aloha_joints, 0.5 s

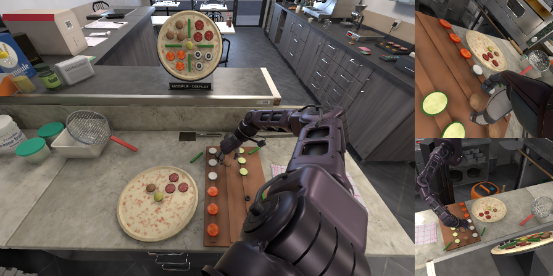R joints 24 83 -57 70 140 -57 -103, 349 -469 46, 0 0 -100, 49 87 0, 51, tips 13 8 104, 20 71 105, 5 71 105, -8 34 55, -18 33 50. Torso joints 855. Base. Head -48 44. Camera 104 -66 630, 48 -53 -70, -75 -67 0
[0.414, 1.444, -0.988, 1.217, 2.438, -0.995, -1.797, 0.63, 0.013, 0.008, 0.104, 0.020, 0.071, 0.105, 0.005, 0.071, 0.105, -0.008, 0.034, 0.055, -0.018, 0.033, 0.050, 0.855, 0.000, 0.000, 0.000, -0.843, 0.775]

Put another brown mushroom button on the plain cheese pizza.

[0.407, 1.406, -0.989, 1.177, 2.427, -0.992, -1.816, 0.63, 0.013, 0.008, 0.104, 0.020, 0.071, 0.105, 0.005, 0.072, 0.105, -0.008, 0.034, 0.056, -0.018, 0.032, 0.050, 0.855, 0.000, 0.000, 0.000, -0.843, 0.775]
